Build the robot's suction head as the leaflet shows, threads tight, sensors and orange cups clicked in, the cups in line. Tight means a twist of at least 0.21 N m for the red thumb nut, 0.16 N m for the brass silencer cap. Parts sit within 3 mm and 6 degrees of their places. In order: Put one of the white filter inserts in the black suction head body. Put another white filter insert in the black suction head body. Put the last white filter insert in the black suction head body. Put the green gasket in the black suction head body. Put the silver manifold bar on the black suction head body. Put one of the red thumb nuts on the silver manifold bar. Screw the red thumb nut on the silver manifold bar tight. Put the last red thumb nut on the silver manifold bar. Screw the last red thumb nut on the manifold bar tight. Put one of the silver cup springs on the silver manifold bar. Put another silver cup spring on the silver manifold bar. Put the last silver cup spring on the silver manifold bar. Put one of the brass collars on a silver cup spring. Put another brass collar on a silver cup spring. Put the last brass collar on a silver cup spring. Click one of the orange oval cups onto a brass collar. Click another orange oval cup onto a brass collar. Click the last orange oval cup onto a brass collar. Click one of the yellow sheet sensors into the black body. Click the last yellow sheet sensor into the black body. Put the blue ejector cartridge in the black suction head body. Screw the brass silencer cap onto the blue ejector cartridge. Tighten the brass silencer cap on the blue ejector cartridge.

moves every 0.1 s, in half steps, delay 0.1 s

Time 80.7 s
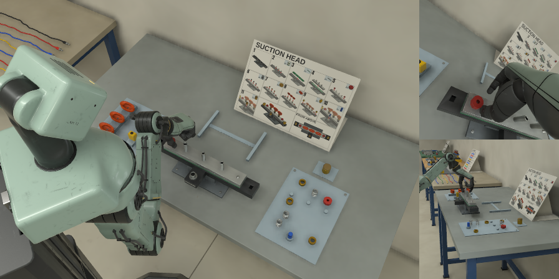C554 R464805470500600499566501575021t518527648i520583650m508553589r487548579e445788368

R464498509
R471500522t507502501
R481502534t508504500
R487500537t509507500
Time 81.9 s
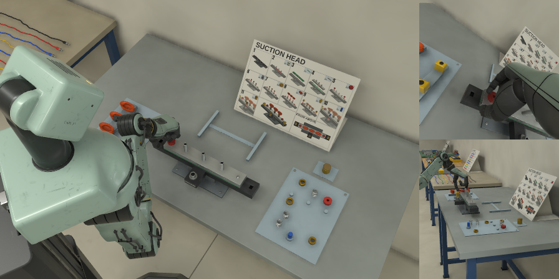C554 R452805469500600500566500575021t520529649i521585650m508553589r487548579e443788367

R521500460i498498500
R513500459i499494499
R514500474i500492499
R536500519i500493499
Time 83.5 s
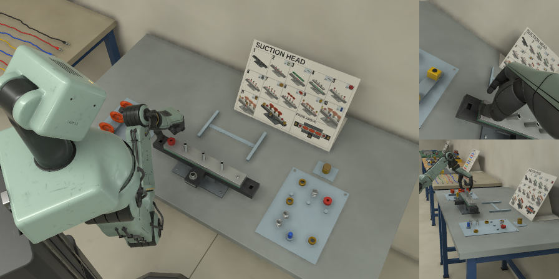C554 R454805475500600499566500575018t523531648i520584650m508553589r487548579e443786374

R493498491
hold
hold
hold
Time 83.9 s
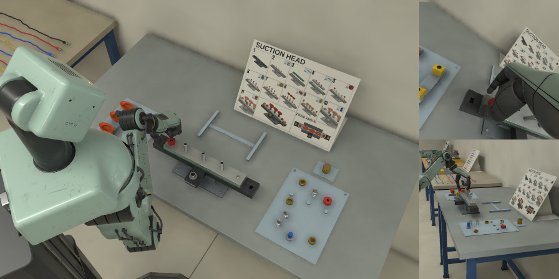C554 R452805473500600500567500575020t520529648i520584650m508553589r487548579e442787371

hold
hold
R498500498
hold
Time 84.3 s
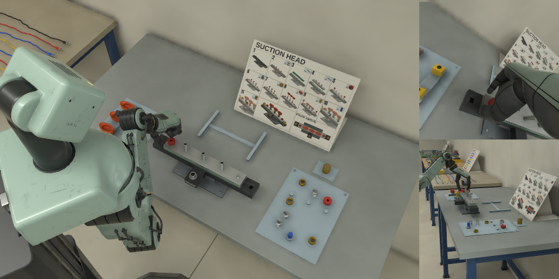C554 R452805473500600500566500575020t520529648i520584650m508553589r487548579e442787371

hold
R500498500
hold
R491500491
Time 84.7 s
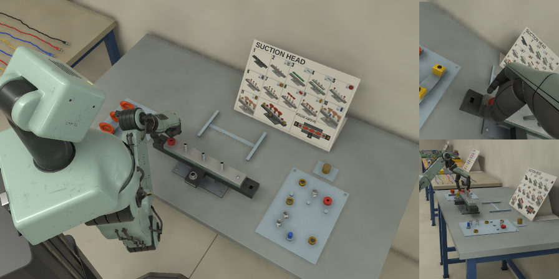C554 R452805473500600500566500575020t520529648i520584650m508553589r487548579e442787371

R475500476
R480500471
R505500478
R526500489
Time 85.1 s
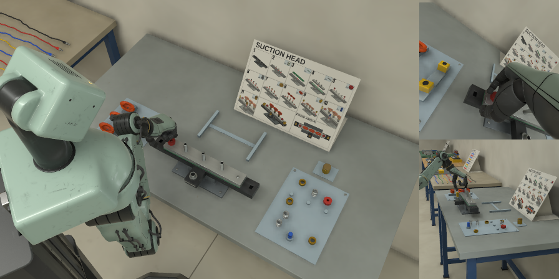C554 R448805468500600500566500575020t520529648i520584650m508553589r487548579e442788368

R535500493
R537500483
R531500466
R520502458i497496499
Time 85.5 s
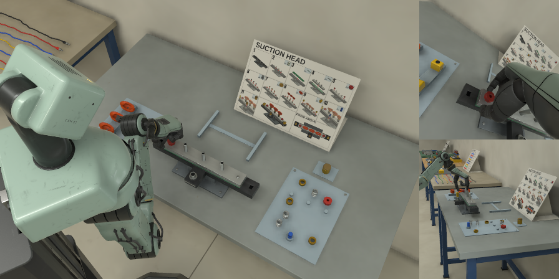C554 R454805467500600500566500575024t520529648i521590651m508553589r487548579e443788366

R511500461i498491499
R523500493i500491499
R549502543i500495500
R546502561i499500500
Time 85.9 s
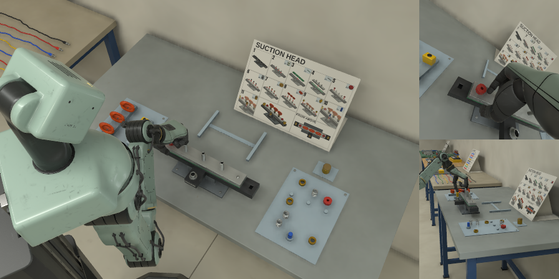C554 R460805463500600500566500575020t520529648i520582650m508553589r487548579e444789361

R511500538i500502500
R478498513
R465498507
R466500516t505501501
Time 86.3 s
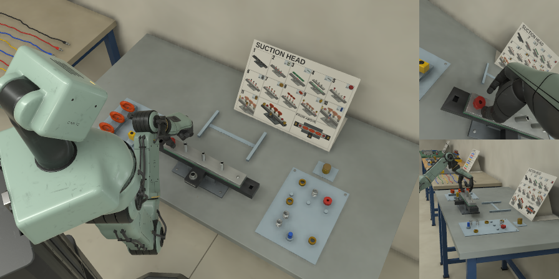C554 R461805470500600499566500575021t514528648i520583650m508553589r487548579e445787369

R476500529t508501501
R485500536t508505500
R487500535t507508500
R475500505t504510499
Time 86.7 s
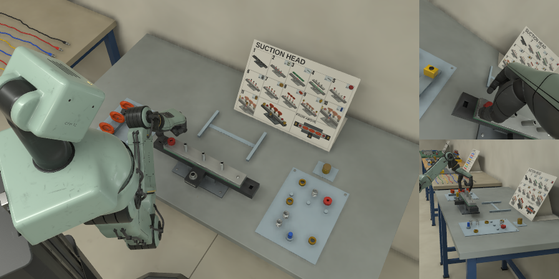C554 R456805477500600499566500575022t522527649i520584650m508553589r487548579e443786374

R447498457t500504499
R453498441t497499500
R493500463
R524502485
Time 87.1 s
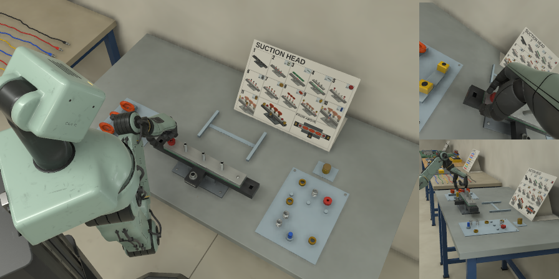C554 R448805468501600500566499575019t521530649i520584650m508553589r487548579e442787368

R537502493t499499500
R539502481
R535500464i497508502
R530502454i495502500
